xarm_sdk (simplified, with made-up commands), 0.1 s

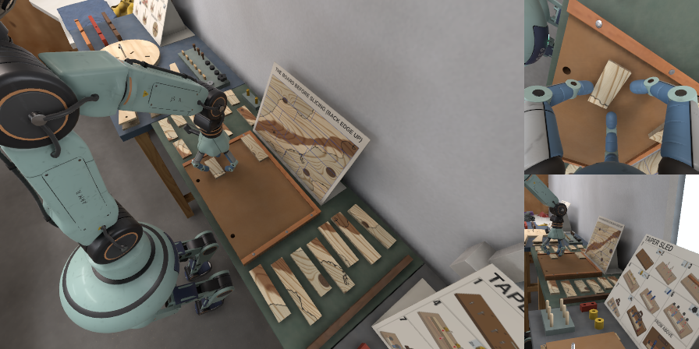R 278 127 39, -7 -2 -100, 99 13 -7, 58, tips 0 -37 138, 32 18 138, -32 18 138. Base. Camera 208 -352 693, 23 49 -84, 90 -44 0
arm.set_servo_cartesian([277.7, 126.9, 39.2, -176.1, 0.6, 97.3])
arm.set_gripper_position(348)
arm.move_thumb(0.0, -36.8, 138.2)
arm.move_index(32.3, 18.5, 138.5)
arm.move_middle(-32.4, 18.4, 138.4)
base.move(0.0, 0.0, 0.0)

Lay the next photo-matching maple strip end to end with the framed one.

arm.set_servo_cartesian([276.4, 125.4, 34.2, -177.5, -0.3, 98.8])
arm.set_gripper_position(349)
arm.move_thumb(0.0, -36.8, 138.3)
arm.move_index(32.6, 18.9, 138.8)
arm.move_middle(-32.7, 18.9, 138.7)
base.move(-0.1, 0.0, 0.0)
